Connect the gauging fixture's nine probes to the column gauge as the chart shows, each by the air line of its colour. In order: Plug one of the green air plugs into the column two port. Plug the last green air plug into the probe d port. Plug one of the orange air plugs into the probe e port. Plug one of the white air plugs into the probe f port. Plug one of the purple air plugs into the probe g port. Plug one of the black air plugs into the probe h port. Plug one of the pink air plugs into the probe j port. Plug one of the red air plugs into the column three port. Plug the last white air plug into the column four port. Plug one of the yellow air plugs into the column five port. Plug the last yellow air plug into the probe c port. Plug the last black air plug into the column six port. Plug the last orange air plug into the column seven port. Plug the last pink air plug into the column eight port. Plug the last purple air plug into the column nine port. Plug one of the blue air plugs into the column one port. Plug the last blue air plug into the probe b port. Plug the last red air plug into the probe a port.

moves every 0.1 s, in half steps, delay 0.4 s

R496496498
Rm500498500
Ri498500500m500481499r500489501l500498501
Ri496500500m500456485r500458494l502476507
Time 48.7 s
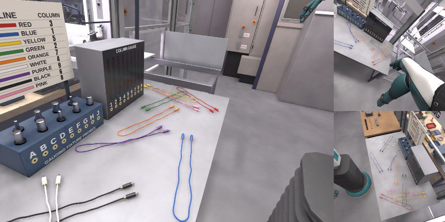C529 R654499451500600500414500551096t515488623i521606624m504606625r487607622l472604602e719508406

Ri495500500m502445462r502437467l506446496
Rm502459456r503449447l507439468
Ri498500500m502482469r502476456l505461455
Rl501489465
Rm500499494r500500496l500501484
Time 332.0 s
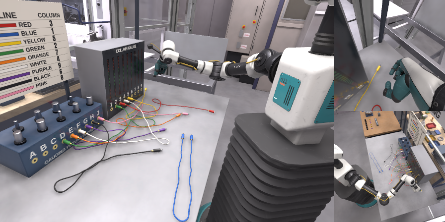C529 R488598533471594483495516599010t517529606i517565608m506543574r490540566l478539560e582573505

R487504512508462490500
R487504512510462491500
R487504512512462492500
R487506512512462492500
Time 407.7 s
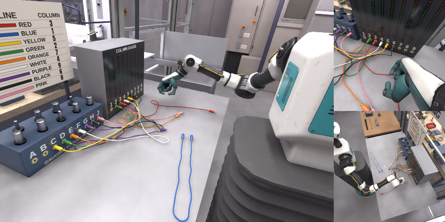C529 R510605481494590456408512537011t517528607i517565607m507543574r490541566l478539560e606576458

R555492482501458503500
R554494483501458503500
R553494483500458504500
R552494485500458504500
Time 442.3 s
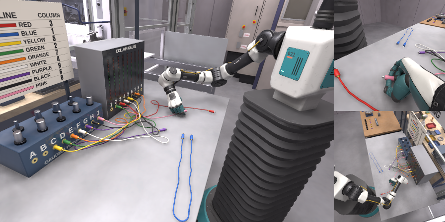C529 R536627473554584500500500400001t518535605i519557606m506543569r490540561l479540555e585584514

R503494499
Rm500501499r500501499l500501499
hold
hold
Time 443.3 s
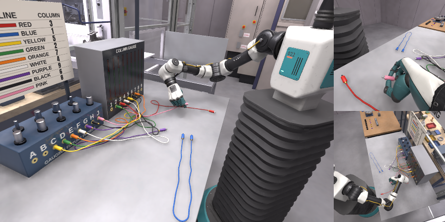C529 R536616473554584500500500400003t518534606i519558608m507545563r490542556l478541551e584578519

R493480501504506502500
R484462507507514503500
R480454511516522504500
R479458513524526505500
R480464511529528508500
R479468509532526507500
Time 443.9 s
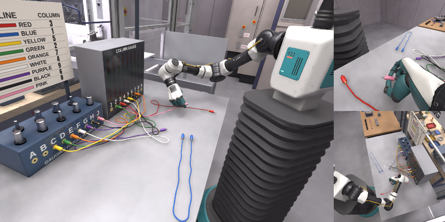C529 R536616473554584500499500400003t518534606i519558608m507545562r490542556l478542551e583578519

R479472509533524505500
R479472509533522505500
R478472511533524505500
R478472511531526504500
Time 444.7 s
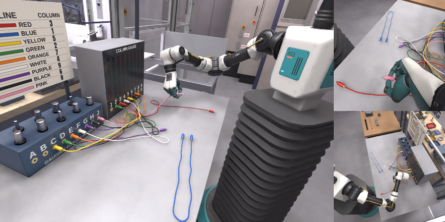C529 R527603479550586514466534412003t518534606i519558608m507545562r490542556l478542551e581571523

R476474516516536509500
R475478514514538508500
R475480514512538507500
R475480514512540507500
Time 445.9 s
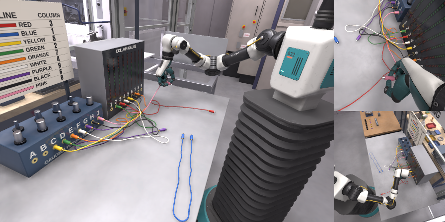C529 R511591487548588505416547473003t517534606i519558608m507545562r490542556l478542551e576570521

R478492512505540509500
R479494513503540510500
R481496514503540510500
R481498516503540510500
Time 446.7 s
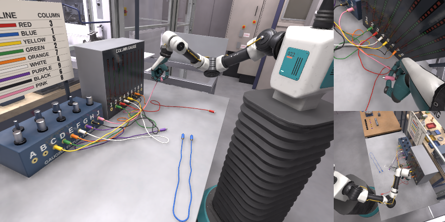C529 R501589493535593487411537525003t517534606i519558608m507545562r490542556l478542551e575572518

R483506510500540511500
R485506511500540511500
R485508509500538511500
R485508509500538511500
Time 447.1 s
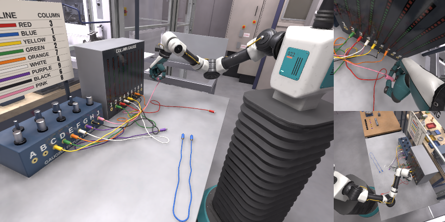C529 R497590496524595479419532549002t517534606i519558608m507545562r490542556l478542551e574574515

R485510509499540513500
R487512510499540513500
R487516510499540513500
R488516508499538513500
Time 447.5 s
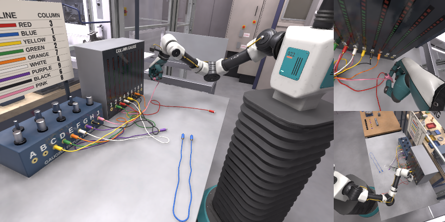C529 R493592498511596474433527569002t517534606i519558608m507545562r490542556l478542551e574577512

R488516508498540514500
R491516507498540514500
R491520507498540514500
R491522507498538514500
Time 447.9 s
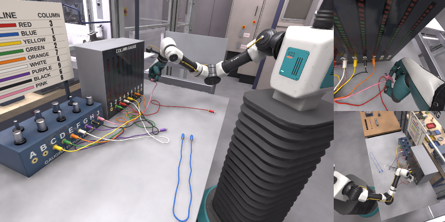C529 R489595500496596472452523584002t517534606i519558608m507545562r490542556l478542551e574580508

R491522505498538514500
R491522505498538514500
R491522505500538515500
R493524506499538517500
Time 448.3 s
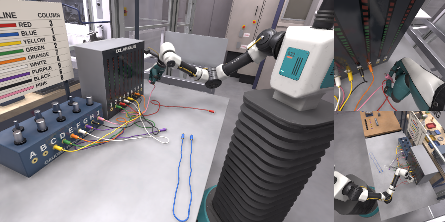C529 R486599502479594474474521594002t517534606i519558608m507545562r490542556l478542551e575583503

R494524504499538519500
R494526504501536520500
R494526504501536518500
R494528504502538516500
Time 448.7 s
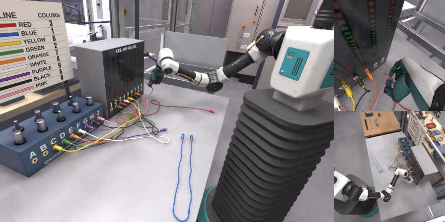C529 R483604503464591480497520598002t517534606i519558608m507545562r490542556l478542551e575587498

R492528503501540513500t502504498i501495497r499501500
R492530503501540509500
R490530504500534504500
R487528505499526502500
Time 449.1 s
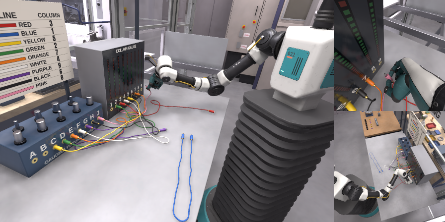C529 R481610505449586491519521596002t517534606i519558608m507545562r490542556l478542551e576590492

R487520505
R491514505500506500500
R497504503500502500500
hold
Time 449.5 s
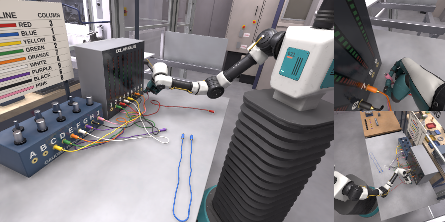C529 R478616507444582505542523588002t519534606i519557608m507545562r490543556l478542551e573590484

R501496498
hold
hold
hold
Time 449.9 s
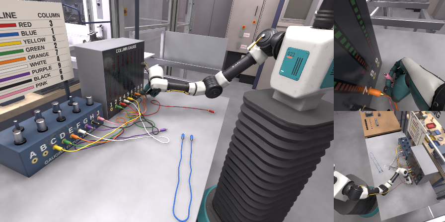C529 R476620508444582509548523585002t519534606i519557607m507545562r489543556l478542551e570588482

hold
Rt499505498
hold
hold
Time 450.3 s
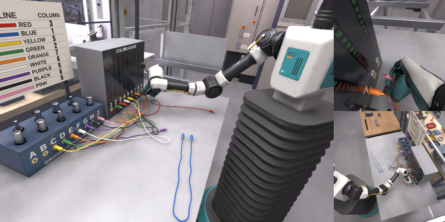C529 R476620508444582509547524585002t519534606i519557607m507545562r489543556l478542551e570588482

hold
R502476501500496500500
R504456502500490500500
R503434503501480503500
R503430503501474503500
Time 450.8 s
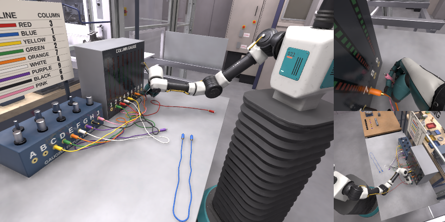C529 R476620508444582509547524585002t518534606i519557608m507545562r489543556l478542551e570588482

R502432505501476503500
R503444503499482502500
R502466501
hold
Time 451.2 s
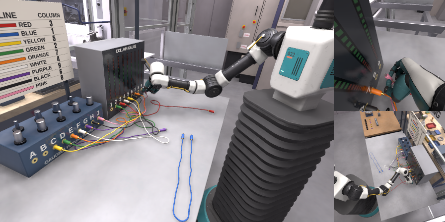C529 R476614508443582505542524588002t517534606i519557608m507545562r489543556l478542551e571588485

hold
R503496499
hold
hold
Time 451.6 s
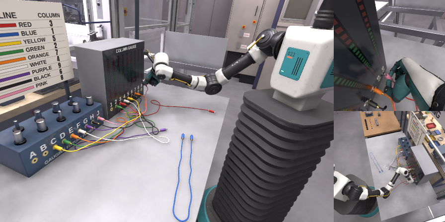C529 R476603509442581498530524592002t517534606i519557608m507545562r489543556l478542551e572587491

hold
R504494500
hold
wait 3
B496496500
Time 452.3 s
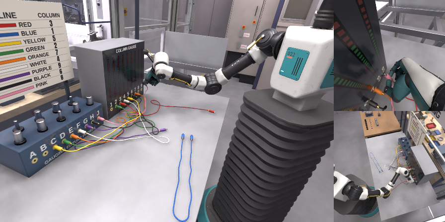C529 R476603509442581498530524592002t517534606i519557608m507545562r489543556l478542551e571587491

B490489500
B484483500
R505496509500500500500 B483482499
B487486499
hold
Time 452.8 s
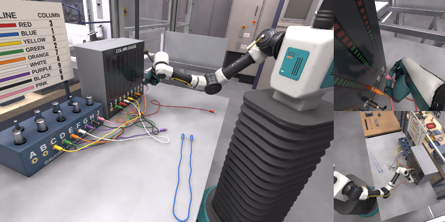C529 R476603509442581498530524592002t517534606i519557608m507545562r489543556l478542551e572587492

hold
hold
hold
hold
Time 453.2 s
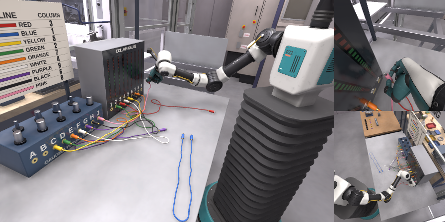C529 R480603520442581498530524592002t518534606i519557608m507545562r489543556l478542551e575587501

hold
hold
hold
hold
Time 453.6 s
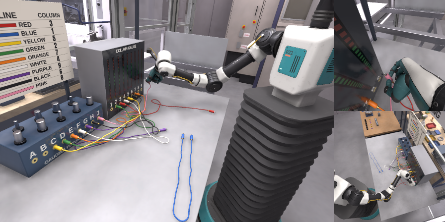C529 R479602517442581498530524592002t518534606i519557607m507545562r489543556l478542551e575587500

R509490489503492499500
R514484482503482499500
R519484480503472497500
R520486478505464498500
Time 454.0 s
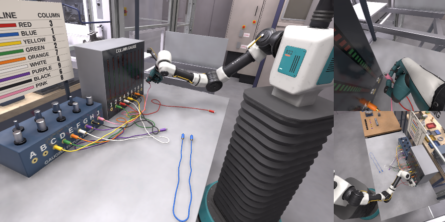C529 R480603519442581498530524592002t518534606i519557607m507545562r489543556l478542551e575587500

R522490472507458499500
R524490467507456499500
R526488463507458499500
R527488461507458499500
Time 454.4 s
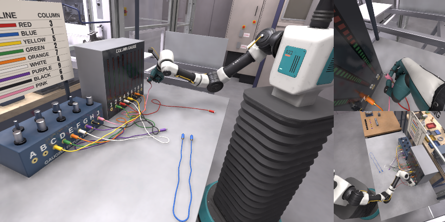C529 R481601516443582493521522595002t518534606i519557607m507545562r489543556l478542551e578588502

R527488459507458499500
R529490456507458499500
R531490456507458499500
R532490455506458500500
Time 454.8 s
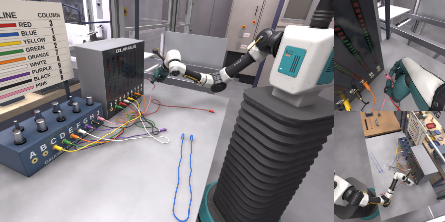C529 R486600510448583482493517598002t517534606i519557608m507545562r489543556l478542551e585590508

R532490455506458500500
R529490456506458502500
R528490458507458503500
R528492458507458503500t501506498i501494498
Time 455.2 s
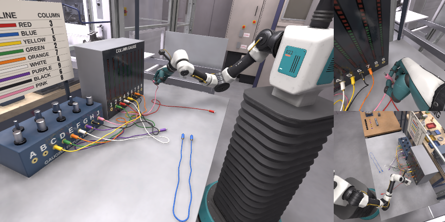C529 R492598501455585472466513593002t517534606i519557608m507545562r489543556l478542551e591591513

R525492460507458503500t501505498i501495498
R522492463506458502500
R520494467505458504500
R518496471505458504500t501506497i501494496
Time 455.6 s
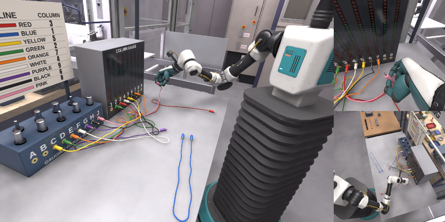C529 R498597493463586465441508580002t517534606i519557607m507545562r489543556l478542551e596590519

R518498473505466504500t501508497i501492496
R514498476503474503500t500509496
R509498482t500507496
R504498491500494500500t500505497i501495497
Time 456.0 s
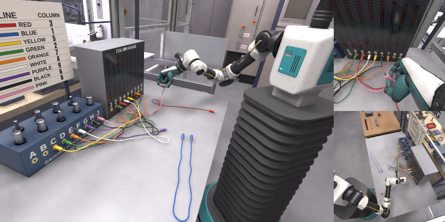C529 R502596486472587460421503561002t518534606i519557608m507545562r489543556l478542551e600586527

Rt501505498
R499498497
hold
R498494499500504500500
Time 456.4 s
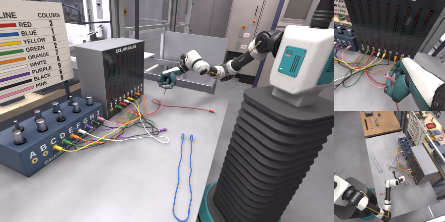C529 R505596482478588457411500545002t517535606i518557608m507545562r489543556l478542551e602581534

R494488504498510499500
R490488509499520497500
R487494512498532495500
R485504511496538494500i501494497
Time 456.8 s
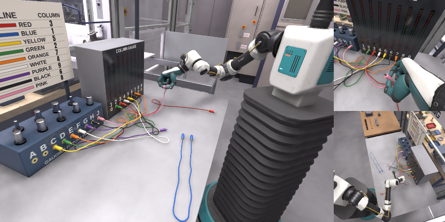C529 R505597481479588457410500544002t518534606i519557608m507545562r489543556l478542551e602581534

R484510513496540494500t500507497i501493497
R482514517496542494500t501508496i502492496
R481516520496542494500t501507497i502493496
R478520521495542496500t501508496i501492495
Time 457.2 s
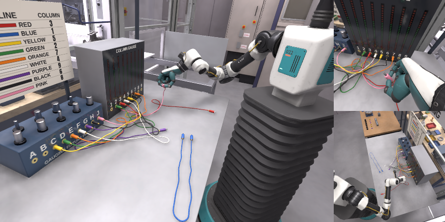C529 R503595483475588459417502555002t518534606i519557608m507545562r489543556l478542551e600586528

R476522522495540496500t501507497i500493496
R476524522495540496500t501506498i501495497
R475524524494540498500t501505498i501495497
R475526524494542498500
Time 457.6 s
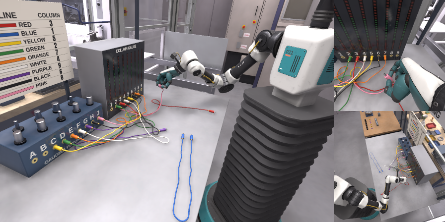C529 R500598487468587464435508576002t517534606i520557608m507545562r489543556l478542551e597594514

R475528524494542498500
R475528524494542498500
R473530524494540500500
R474528522494540500500
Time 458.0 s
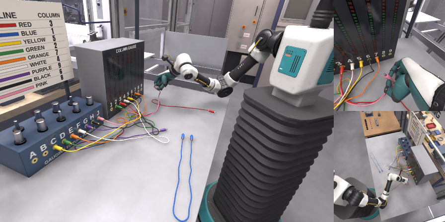C529 R494603492461587470458512590002t517534606i519557608m507545562r489543556l478542551e593596504

R475530520494540500500
R476528521494540500500
R475528518493540501500
R473528519495536502500
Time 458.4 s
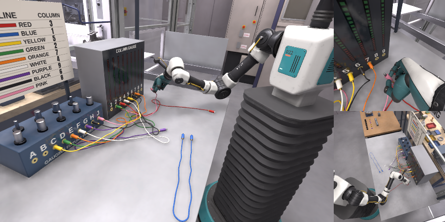C529 R488610498455586478485517597002t518534606i518557608m507545562r489543556l478542551e587596497

R468530519497526501500
R469526518500514500500
R478516512499506502500i501494497
R489506506t501508496i502493496
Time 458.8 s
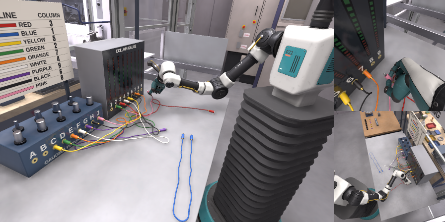C529 R483616502450586487512522597002t518534606i518557608m507545562r489543556l478542551e581593491

R497500503t501506497i501494497
Rt501506498
hold
hold
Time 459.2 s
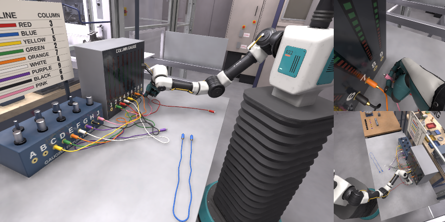C529 R477622506449585492524523594002t517534606i518557608m507545562r489543556l478542551e575590488

hold
hold
hold
hold
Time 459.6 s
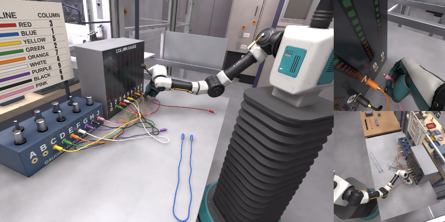C529 R476622506448585491524524594002t517534606i518557608m507545562r489543556l478542551e575589488

hold
R488492508
R474488515t501505498i501495498
R474488515t501504498m500500501
R484494508t501505498
R490496503i501494497
R493494501t501506498
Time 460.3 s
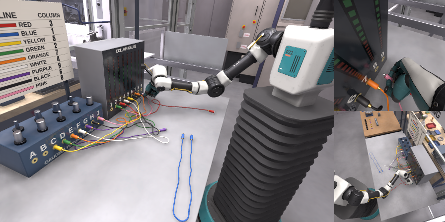C529 R475622507448585491523524594002t517535606i518557608m507545562r489543556l478542551e574589488

R494494500i501493496m500500499
R496492498t503506497
R498490499t503506497
R499488497
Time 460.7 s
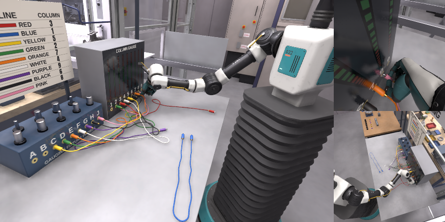C529 R471621509448585491524524594001t516535606i518557608m506545563r489543556l478542551e570586488

R501484498
R502482496
R502480496
R502482496
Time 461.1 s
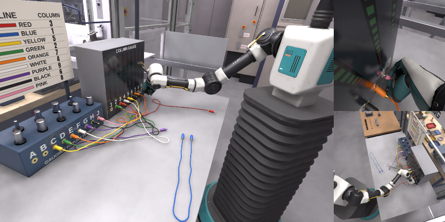C529 R470621510448585491523524594001t515535606i518557609m507545562r489543556l478542551e570585488

R501486498
hold
hold
hold
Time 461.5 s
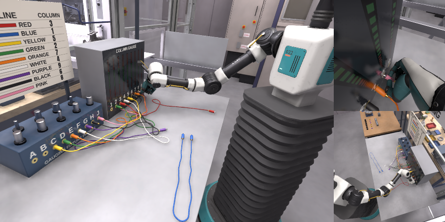C529 R471619509448585491524524594001t516535606i518558609m507545562r489543556l478542551e570585488

R506492496t502509496i502490494m500500501
R514492493t503511495i503488493
R524494488
R531498487t501508496i500491495m500500499
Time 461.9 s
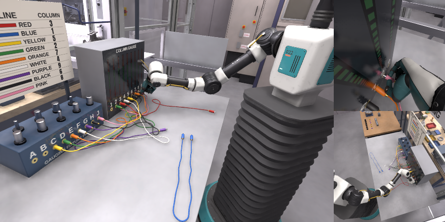C529 R471618509448585491524524594001t516535606i518557608m507545562r489543556l478542551e569585488

R526496489t502505497i494496497
R516496493
R508496497
hold
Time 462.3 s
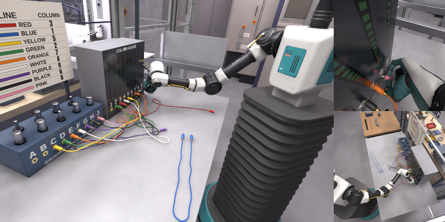C529 R473618508448585492524524594000t517535606i526555608m506545563r489543556l478542551e571587489

hold
hold
R491504507
R479510513t500505498i500496498m500500501
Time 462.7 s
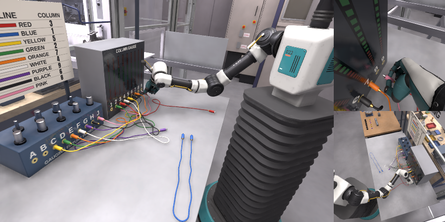C529 R476618507448585492524524594001t518535606i519557608m507545562r489543556l478542551e574589489

R479510513
R486502507
R492496503t501504498m500500502r500500501l501500501
R495494502t501504499
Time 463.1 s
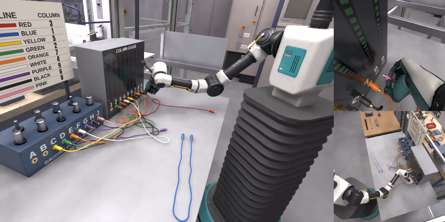C529 R475618507448585492524524594001t518535606i519557608m507545562r489543556l478542551e574588489

R496494500r500499502
R497494501i501497499m500499501l500499501
R498492499m500499501
R500490500t501504498i501496498
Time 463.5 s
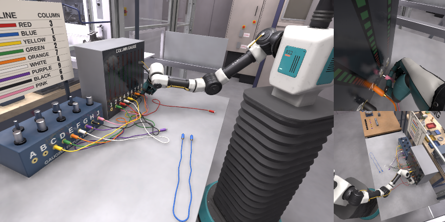C529 R472620509448585491524524594001t517535606i518557608m507545563r490543556l478542551e571586489

R501488498
R501486498
R501486498t501505498i501495497m500501499r500500499
R502486496i501494497r500501499l501501499
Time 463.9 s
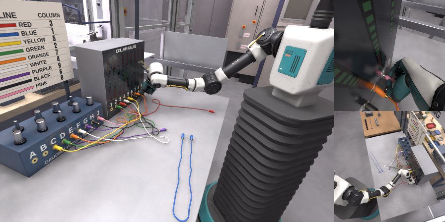C529 R471619510448585491524524594001t517535606i519557609m507544565r490542558l478541553e570585488

Rt501506497i501493496m500501498r500501498
Rl500501499
hold
Rt501506497m500500499l500500499
